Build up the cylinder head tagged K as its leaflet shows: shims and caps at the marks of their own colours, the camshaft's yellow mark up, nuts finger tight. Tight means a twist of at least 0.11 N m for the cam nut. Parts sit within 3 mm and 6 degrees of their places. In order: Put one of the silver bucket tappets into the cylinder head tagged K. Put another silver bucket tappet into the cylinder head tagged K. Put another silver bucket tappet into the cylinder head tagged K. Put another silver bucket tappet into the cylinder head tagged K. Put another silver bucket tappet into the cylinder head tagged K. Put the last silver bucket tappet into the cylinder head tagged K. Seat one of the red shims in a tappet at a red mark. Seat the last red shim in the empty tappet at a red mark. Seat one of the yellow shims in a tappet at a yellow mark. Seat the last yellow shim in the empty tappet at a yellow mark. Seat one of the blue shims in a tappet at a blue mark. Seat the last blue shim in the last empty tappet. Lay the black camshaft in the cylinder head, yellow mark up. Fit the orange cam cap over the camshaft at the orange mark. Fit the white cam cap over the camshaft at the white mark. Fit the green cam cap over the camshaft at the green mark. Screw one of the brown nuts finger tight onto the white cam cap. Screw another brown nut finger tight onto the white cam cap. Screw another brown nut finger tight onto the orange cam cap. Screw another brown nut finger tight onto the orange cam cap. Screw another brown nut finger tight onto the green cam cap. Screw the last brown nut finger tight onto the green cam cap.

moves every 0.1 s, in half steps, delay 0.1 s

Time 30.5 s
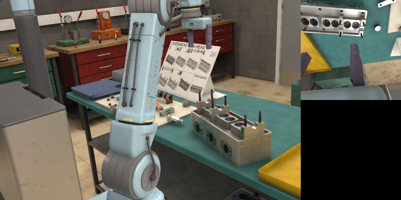C518 R530543521500600500439500580072e498502447

hold
E491498
E469492
E436484
E403477
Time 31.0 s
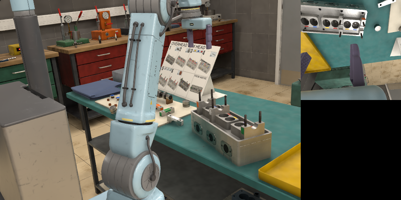C518 R530543521500600500439500580072e498502447

E376470
E361467
E359466
E369468
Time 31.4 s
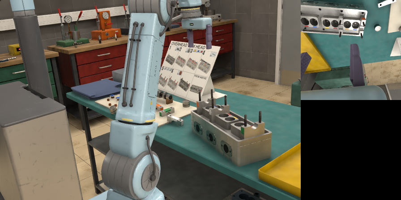C518 R530543521500600500439500580072e498502447

E394474
E427482
hold
hold
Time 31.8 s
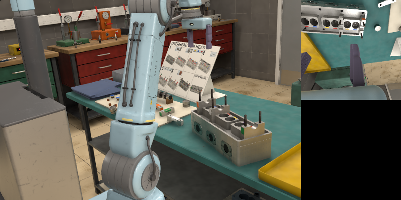C518 R530543521500600500439500580072e498502447

hold
hold
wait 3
B500503500
B500510500
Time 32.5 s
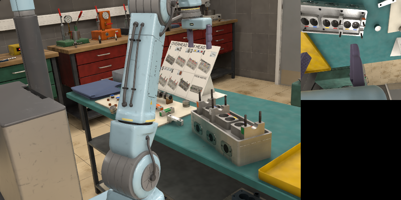C518 R530543521500600500439500580072e497502447

B500521500
B500532500
B500542500
B500550500
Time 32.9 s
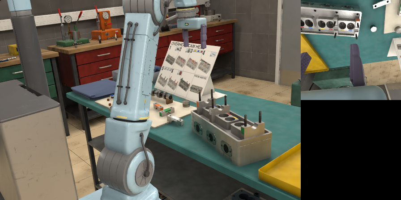C518 R523543530500600500439500580072e490502457

B500557500
B500560500
B500564500
B500563501
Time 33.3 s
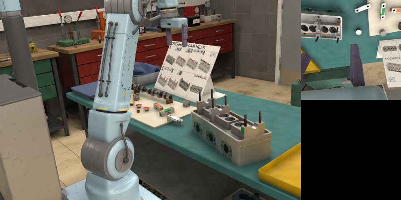C518 R508543550500600500439500580072e474502478

B500563500
B500558500
B500553500
B500546500
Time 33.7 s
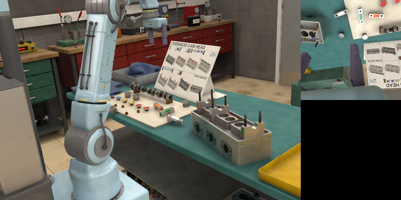C518 R492543571500600500439500579072e458502499

B500537500
B500526500
B500515500
B500505502
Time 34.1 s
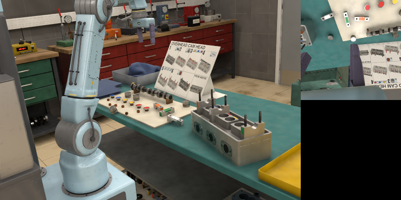C518 R483543583500600500439500579072e451502508

B500500510
B500499523
B500500538
B500501551
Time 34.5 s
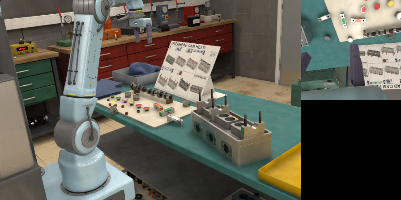C518 R477543586500600500436500577072e448502510

B500501561
B500501569
B500500571
B500500572
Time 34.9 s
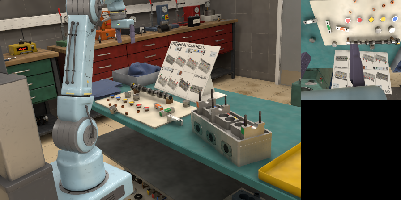C518 R454543595500600500422500563072e439502516

B500500570
B500500565
B500500558
B500500546
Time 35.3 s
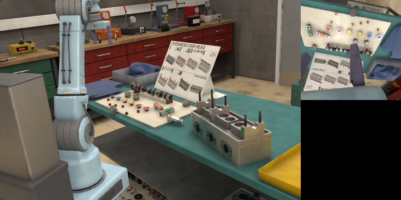C518 R427543600500600500411500546072e429502519

B500500533
B500500518
hold
hold
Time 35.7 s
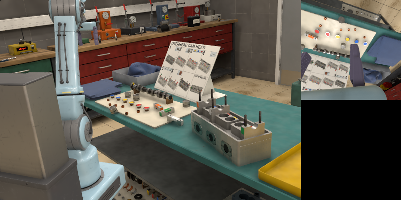C518 R416543600500600500408500538072e426502520

hold
hold
hold
E507505
E527518
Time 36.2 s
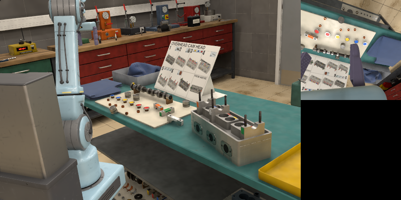C518 R416543600500600500408500538072e426502520

E552533
E566542
E558537
hold
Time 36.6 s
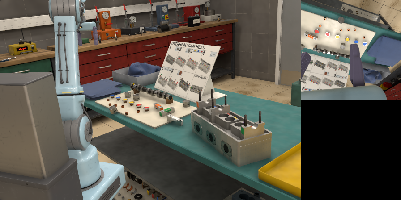C518 R416543600500600500408500538072e426502520

hold
hold
hold
hold
hold
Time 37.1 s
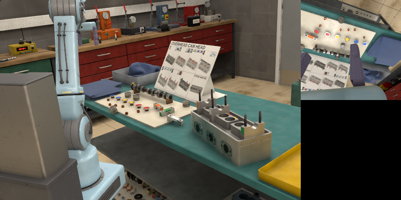C518 R416543600500600500408500538072e426502520

hold
R508508506500496500474
R516518516500492500500
R525530526500488500500
R533538532500484500500
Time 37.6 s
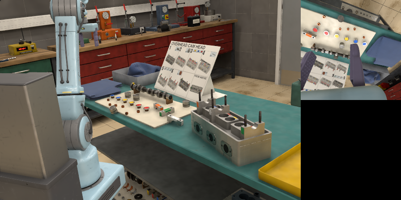C518 R419546603500600500406500533049e427503522

R544548541500480500500
R551556548500476500500
R556564551500474500500
R558564553500474500500
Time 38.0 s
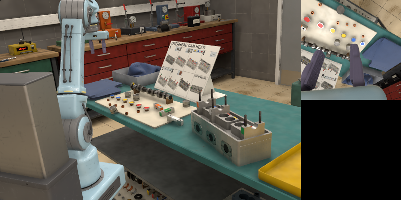C518 R430558613500600500401500516046e432508532

R556564554501474498500
R556566554501472498500
R556564554502472501500
R558564556502474501500
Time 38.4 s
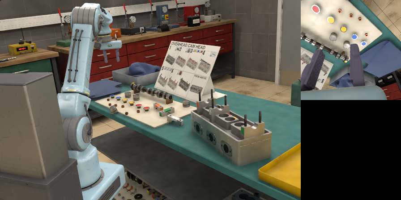C518 R442572625500600500400500496046e439516543

R558566556500474500500
R555566553501474498500
R555570553501472498500
R549572548500474500500
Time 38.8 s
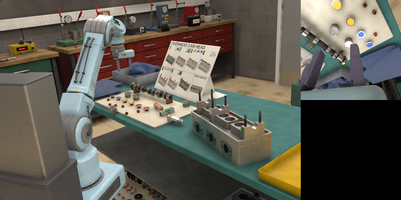C518 R454587636500600500403500475046e446530556

R539578540500480500500
R530580533503488500500
R519570524503496500500
R512564517
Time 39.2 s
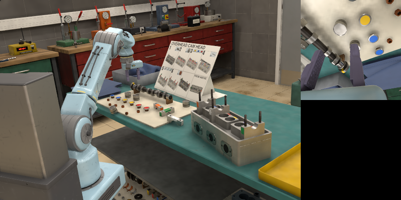C518 R461603644500600500406500465046e451542564

R505546509
R502530504
R500516503
hold
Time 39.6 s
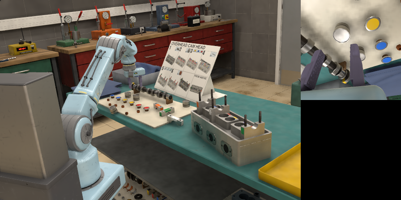C518 R462611645500600500406500466046e452545566

R500500500
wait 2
R500506500
R500512500
R498520499
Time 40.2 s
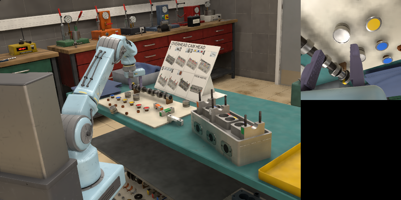C518 R462612645500600500406500466046e452546566

R498524499
R500530500
R500534500
R500532500498500499500
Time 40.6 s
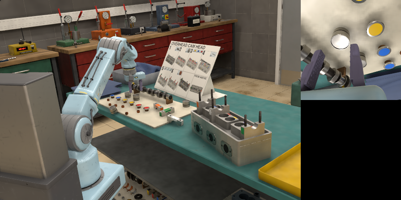C518 R462618645500600500406500466046e453547567

R502526501
R502520501
R503514500
hold
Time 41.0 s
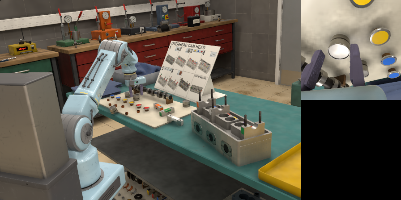C518 R462623645500600499406500466046e453550568

R500502500
R500500500500500500460
R500500500500500500460
R500500500500500500460
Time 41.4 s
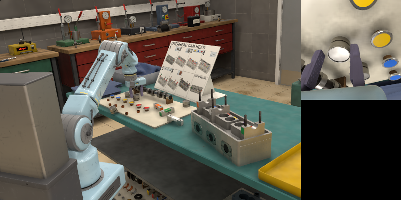C518 R462624645500600499406500466038e453550568

R500500500500500500465
hold
hold
R499486502
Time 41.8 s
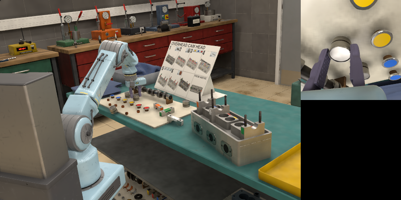C518 R462624645500600499406500466034e453550568

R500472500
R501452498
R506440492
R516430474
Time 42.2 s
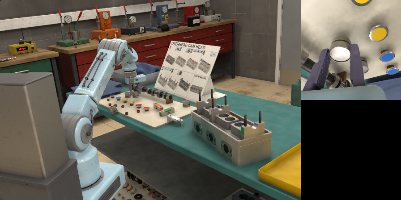C518 R463616645500600500406500466034e452546566

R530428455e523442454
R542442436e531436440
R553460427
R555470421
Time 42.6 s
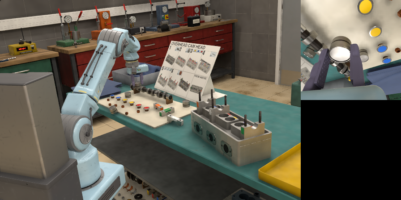C518 R470603634500600500406500466034e458532554

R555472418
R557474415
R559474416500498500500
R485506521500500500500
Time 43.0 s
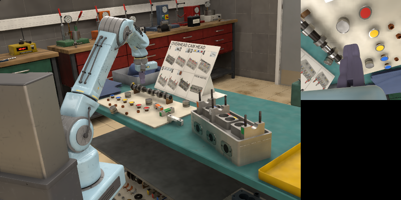C518 R482597616500600500406500465000e462521539

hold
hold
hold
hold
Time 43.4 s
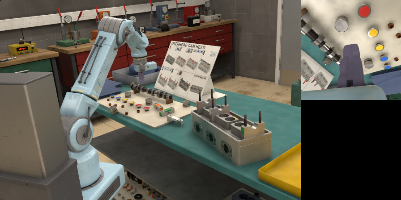C518 R479598621500600500406500466000e460525545

R496510505500500500540
R499514502500500500540
R500524503500500500540
R500530503500500500537
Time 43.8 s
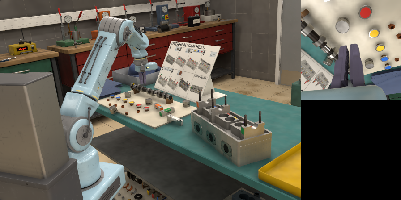C518 R479601622500600500406500466016e461526546

R500536503
R498546506
R498550506
R499550504
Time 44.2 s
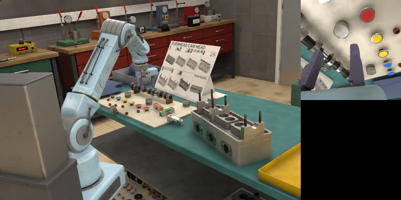C518 R478609622500600500406500465047e462529548

R500548503
R500548500
R503540500
R504534501
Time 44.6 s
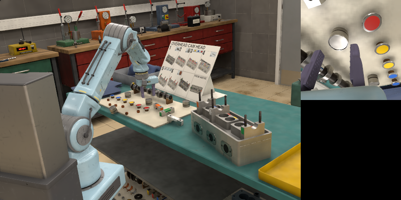C518 R478620623500600500406500465047e464533551

R504524501
R503516500
R500508500
hold
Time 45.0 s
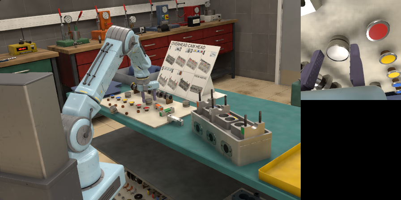C518 R479624623500600500406500466047e465535552

R500500500
R501500498499500502460
R500500500499500502460
R500500500500500500460
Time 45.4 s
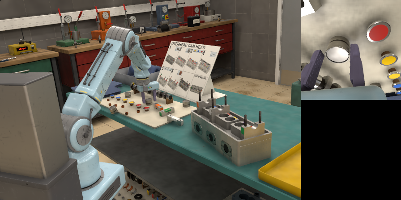C518 R479625623500600499406499466042e465535553

R500500500500500500464
hold
hold
hold
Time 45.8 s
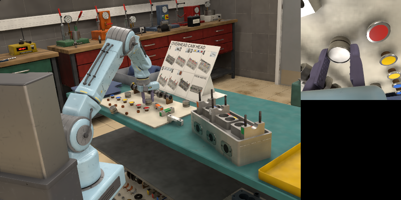C518 R479625623500600499406499466034e465535553

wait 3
R500496500
R500492500
R500484500
R500482500
R500480500
